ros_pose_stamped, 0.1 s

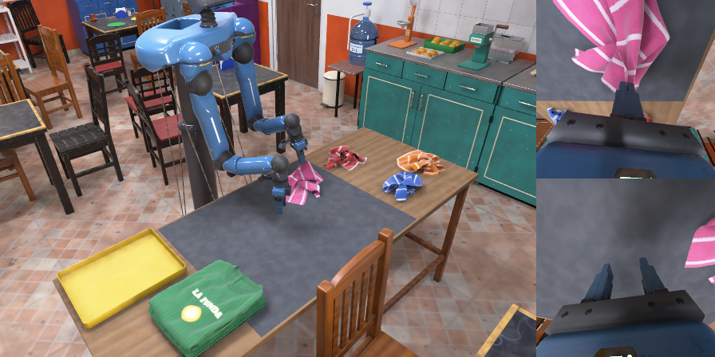R 467 -302 887, 1 0 -100, -12 99 0, 48. L 454 37 929, 21 9 -97, -69 72 -8, 2. Base. Camera 971 -1606 1981, -33 76 -56, 93 37 -3
right_pose: {position: {x: 0.4670, y: -0.3024, z: 0.8871}, orientation: {x: -0.061, y: 0.998, z: -0.002, w: 0.003}}
right_gripper: {position: 0.0484}
left_pose: {position: {x: 0.4540, y: 0.0369, z: 0.9285}, orientation: {x: -0.377, y: 0.919, z: 0.002, w: 0.116}}
left_gripper: {position: 0.0018}
base: {forward: 0.0000, left: 0.0000, turn_left: 0.000}

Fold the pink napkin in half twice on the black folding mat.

right_pose: {position: {x: 0.4671, y: -0.3027, z: 0.8870}, orientation: {x: -0.061, y: 0.998, z: -0.002, w: 0.003}}
right_gripper: {position: 0.0482}
left_pose: {position: {x: 0.4514, y: 0.0456, z: 0.9302}, orientation: {x: -0.417, y: 0.900, z: -0.006, w: 0.124}}
left_gripper: {position: 0.0000}
